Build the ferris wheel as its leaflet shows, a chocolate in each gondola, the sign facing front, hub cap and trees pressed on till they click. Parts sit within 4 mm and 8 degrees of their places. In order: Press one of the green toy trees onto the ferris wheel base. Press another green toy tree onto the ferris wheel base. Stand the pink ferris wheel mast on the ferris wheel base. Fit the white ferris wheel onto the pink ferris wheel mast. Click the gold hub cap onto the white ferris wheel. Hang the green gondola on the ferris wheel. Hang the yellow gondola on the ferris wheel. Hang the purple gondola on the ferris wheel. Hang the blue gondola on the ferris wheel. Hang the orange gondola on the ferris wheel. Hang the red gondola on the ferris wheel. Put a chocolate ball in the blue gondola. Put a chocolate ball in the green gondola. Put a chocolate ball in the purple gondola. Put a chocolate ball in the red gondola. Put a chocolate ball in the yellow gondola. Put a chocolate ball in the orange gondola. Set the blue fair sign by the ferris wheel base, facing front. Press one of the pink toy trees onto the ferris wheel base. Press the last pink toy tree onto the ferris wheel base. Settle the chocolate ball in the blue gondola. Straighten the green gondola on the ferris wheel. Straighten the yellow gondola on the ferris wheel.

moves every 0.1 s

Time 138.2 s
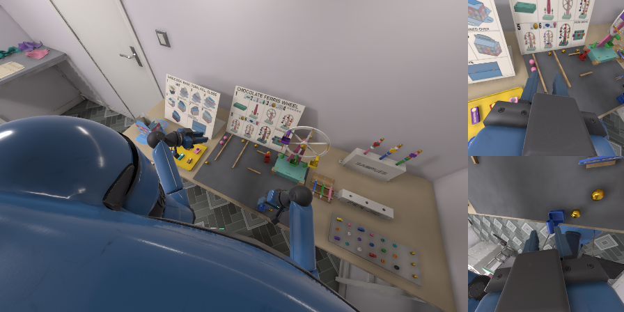C557 R530686302461591514585541468034e551657218 L459657379567553552561500421033e448656280

R501504500500499499500
R504513501500497499500
R503516502500497500500
R500512502
R497509501
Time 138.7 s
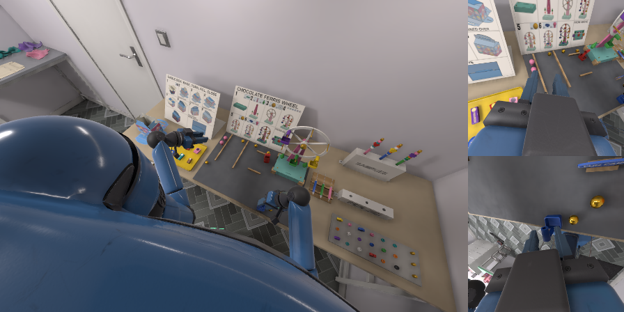C557 R531692303461591513586541471034e551657218 L459657379567553552561500421033e448656280

R496508500
R497506501
hold
R500500500
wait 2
R500500500500500500477
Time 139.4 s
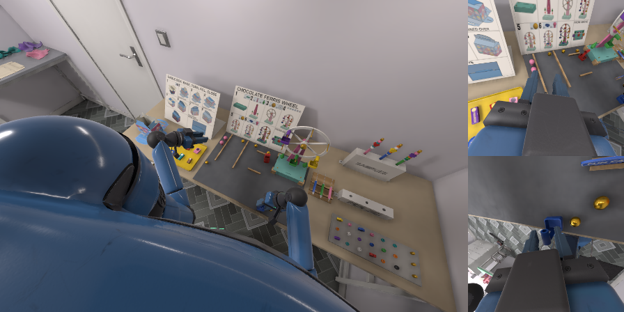C557 R530695303462591513586541471034e551657218 L459657379567553552561500421033e448656280

hold
hold
hold
hold
hold
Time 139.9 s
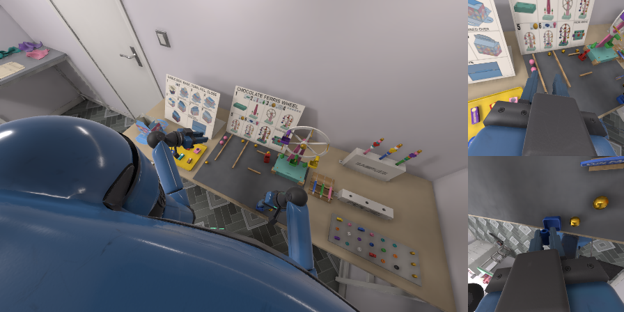C557 R530694304462591513587540470018e551657218 L459657379567553552561500421033e448656280

R499497500
R499492500500500500490
R499485500
R500478500500500501504
R500481500
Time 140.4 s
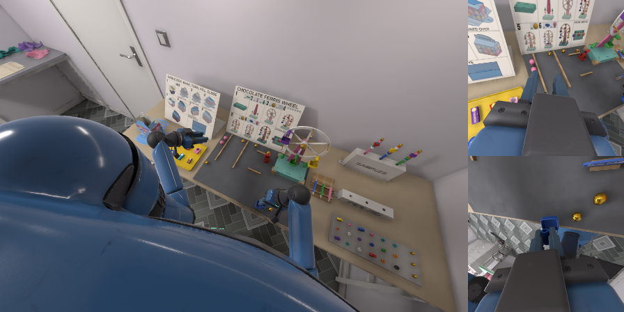C557 R530687303461591513586541470016e551657219 L459657379567553552561500421033e448656280

hold
R500498500
hold
R500500500
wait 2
R497495507499507500500
R494490514499515501500
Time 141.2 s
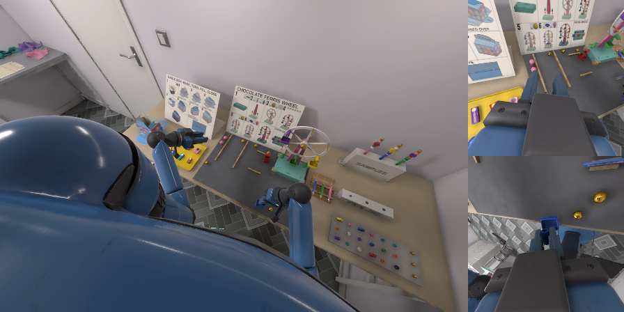C557 R529685305462591514585541466016e551657221 L459657379567553552561500421033e448656280

R493489516499518502500
R493490516499519503500
R493491517499519503500
R494491517499518502500
R494492516498518502500
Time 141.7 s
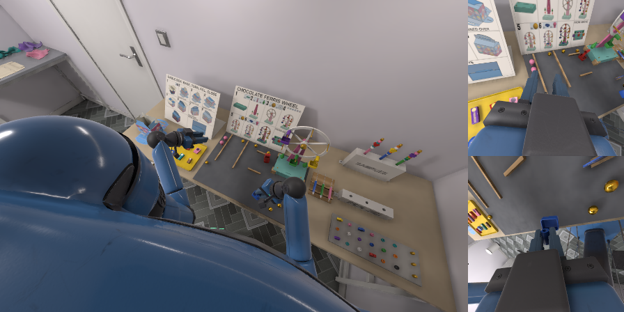C557 R525680314465590525566543438016e551657226 L459657379567553552561500421033e448656280

R493493516498518503500
R493493516499518502500
R493493516499518502500
R494495516499518502500
R495497515499518502500
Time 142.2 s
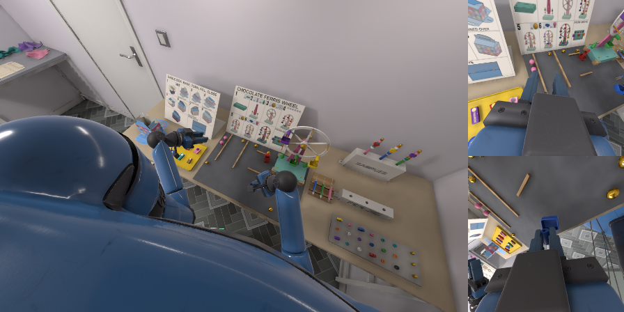C557 R522676323472590534538543418016e549656231 L459657379567553552561500421033e448656280

R494498515499518502500
R494500515499518503500
R494501515498518503500
R495501515498518502500
R495502515499518502500
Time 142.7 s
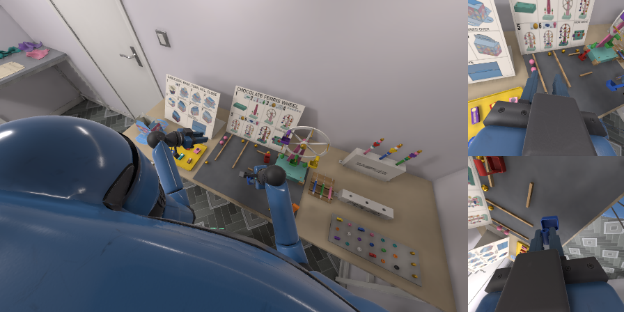C557 R518676332481590539505541409016e547655238 L459657379567553552561500421033e448656280

R495503514499518502500
R495504514499518502500
R496507513499517502500
R497515509499512501500
R498521505500507501500
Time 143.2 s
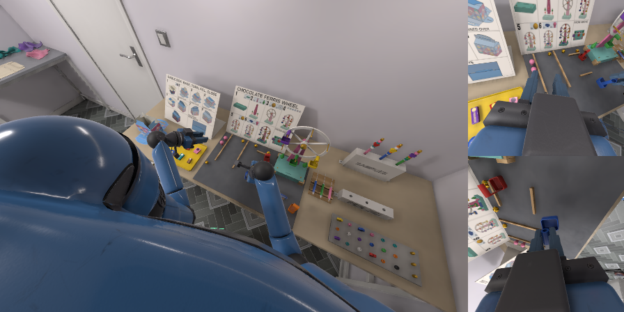C557 R516681339491590542475538411016e544654243 L459657379567553552561500421033e448656280

R499516501
R500507499
R501504499
R500504500
hold
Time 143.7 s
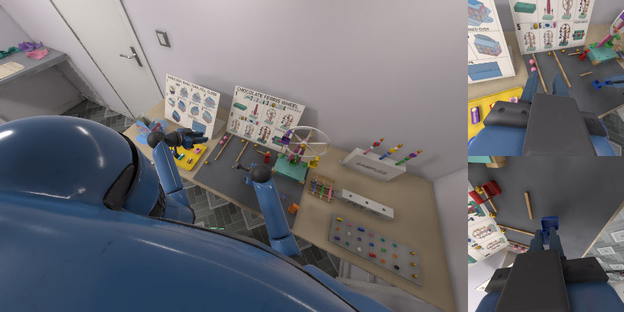C557 R516686339491590542473538412016e544654241 L459657379567553552561500421033e448656280

R500500500
hold
hold
R500500500499500500518
hold
hold
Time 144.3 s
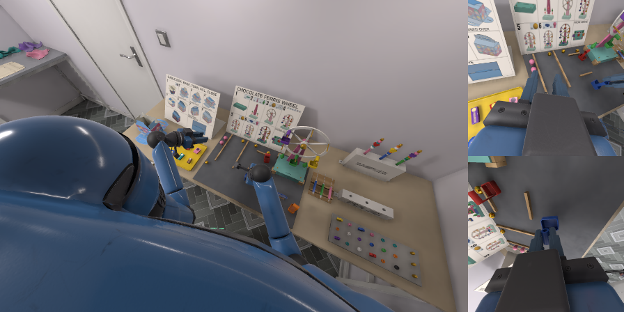C557 R516687340491591541473538411016e544654242 L459657379567553552561500421033e448656280

hold
hold
hold
R500494497
R501485492
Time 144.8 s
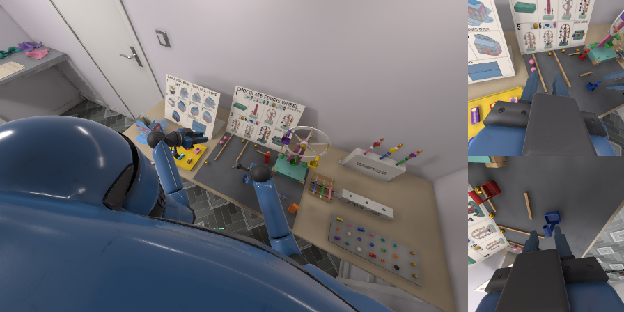C557 R516686339491591541473538412034e544654241 L459657379567553552561500421033e448656280

R502480489
R502479490
R502484493501491495500
R501493497503473487500
R500499499504462482500
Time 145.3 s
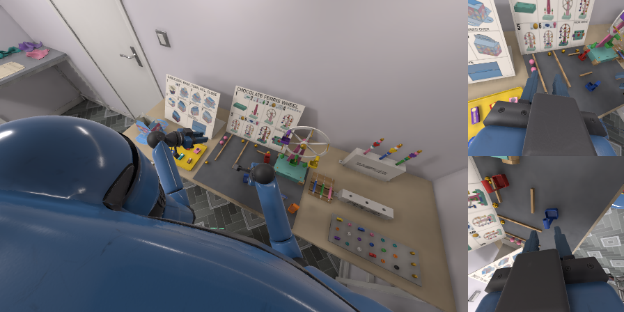C557 R517677335491590542494541409034e545655240 L459657379567553552561500421033e448656280

R501499500504459481500
R501499500504458481500
R500499500504458481500
R500500500504459481500
R500500500504458481500
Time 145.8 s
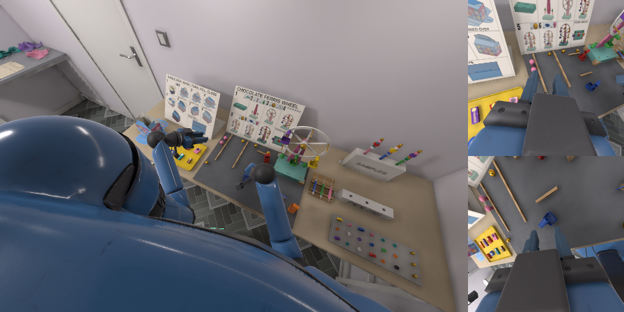C557 R517677335491590542573535441034e545655240 L459657379567553552561500421033e448656280

R500499500504458480500
R500499501504458480500
R500500501504459481500
R500500500504459481500
R500500499504458481500
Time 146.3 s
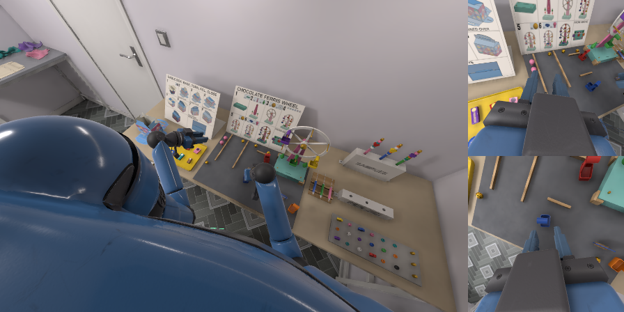C557 R517677335491590542598502517034e545655240 L459657379567553552561500421033e448656280

R500500500504458481500
R499501502504466488500
R498502504502479501500
R498503505500487510500
R499502505499489513500
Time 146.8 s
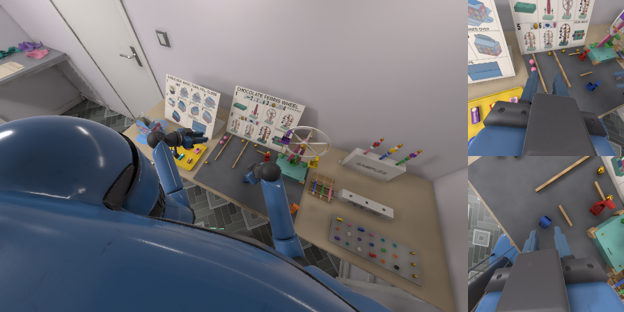C557 R516678336478589540575490565034e546655241 L459657379567553552561500421033e448656280

R499501504499490513500
R498501504500490513500
R498502504500490513500
R499501504499490512500
R499501503499490512500
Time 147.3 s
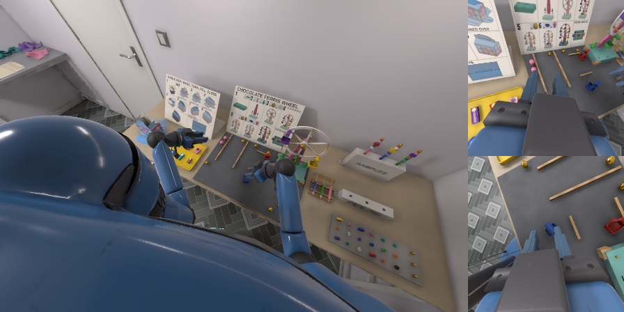C557 R515679339449580531561508579034e549654244 L459657379567553552561500421033e448656280

R499502503500490513500
R499502504500490513500
R499501504499490513500
R499502504499489513500
R499504503500489512500
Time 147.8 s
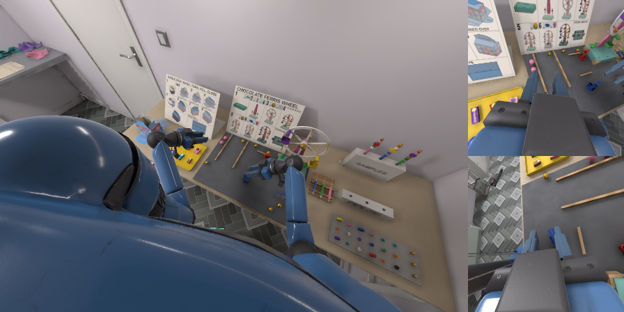C557 R515680341426565517539522589034e553651252 L459657379567553552561500421033e448656280

R500509503500492510500
R500515501499495507500
R500514500500497504500
R500507500
R500501499500500500500
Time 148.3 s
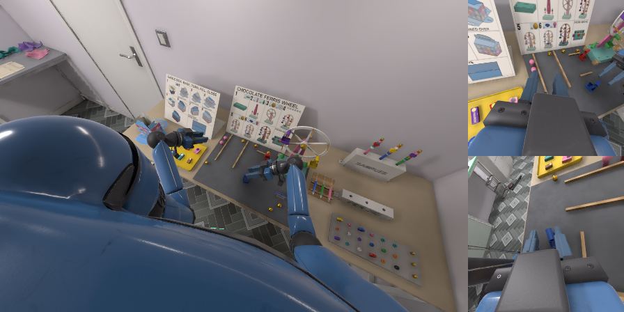C557 R515686342417555510528526593034e555649257 L459657379567553552561500421033e448656280

R500500499
hold
R498498500500497500500
R496495499500493500500
R494496499500491500500
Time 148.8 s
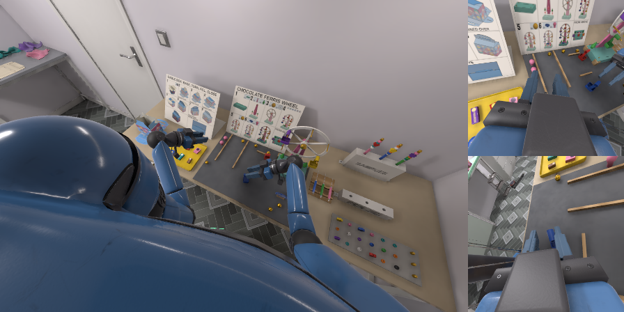C557 R514685341417555505523526594034e555648259 L459657379567553552561500421033e448656280

R493502501500489500500
R495504501500491500500
hold
hold
hold
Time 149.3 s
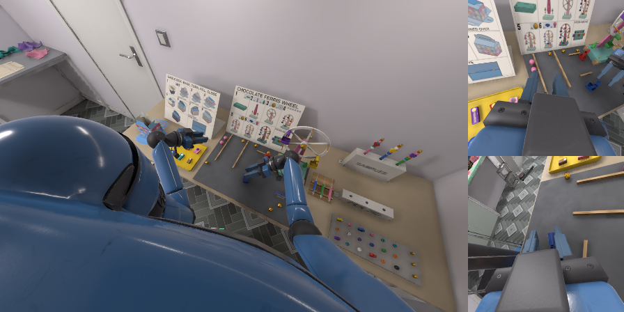C558 R512685342417555496512526596034e554645265 L459657379567553552561500421033e448656280

hold
R499500500
R499505501
R499512501
R499515500
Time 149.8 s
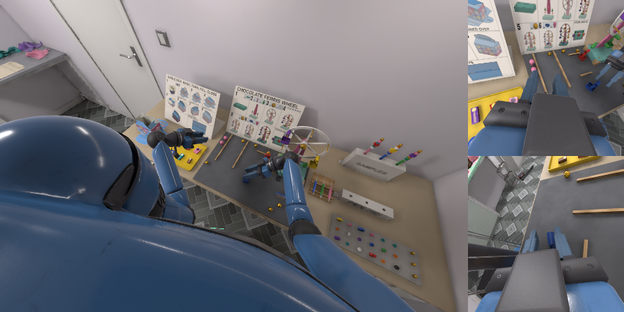C557 R511688342417555496512526596034e554645265 L459657379567553552561500421033e448656280

R499514500
R500511500
R500509500
R500506500
R500503500
